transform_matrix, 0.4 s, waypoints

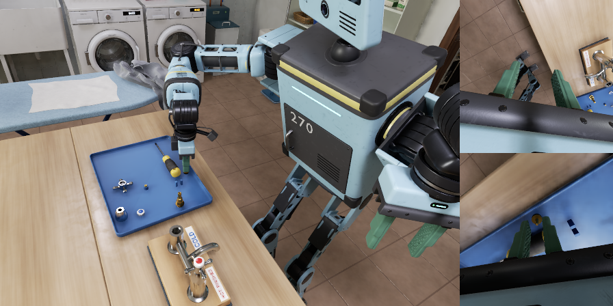R 403 -236 896, 0 0 -100, 41 91 0, 20. L 389 372 1214, 0 1 -100, 71 -70 0, 50. Base. Camera 755 427 1563, -49 -61 -63, -82 57 9
right matrix: -0.914 0.405 -0.003 0.403 0.405 0.914 0.002 -0.236 0.004 0.000 -1.000 0.896; gripper: 0.020
left matrix: 0.705 0.709 0.002 0.389 0.709 -0.705 0.006 0.372 0.006 -0.003 -1.000 1.214; gripper: 0.050
base: 0.000 0.000 0.000

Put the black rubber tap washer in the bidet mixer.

right matrix: -0.914 0.405 -0.002 0.404 0.405 0.914 0.003 -0.235 0.003 0.002 -1.000 0.893; gripper: 0.000
left matrix: 0.705 0.709 0.002 0.390 0.709 -0.705 0.006 0.372 0.006 -0.003 -1.000 1.214
